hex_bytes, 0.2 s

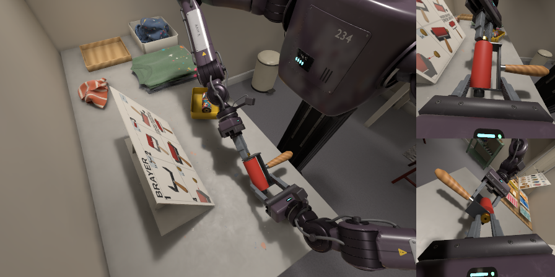R 127 534 325, 42 50 -76, -41 -65 -65, 21. L 185 588 249, -44 42 79, 87 0 49, 65. Camera 669, 1 81 58, 100 -1 0

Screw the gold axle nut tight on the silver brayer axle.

8077FE7F98147F6CDCFF0800800800800800800C64
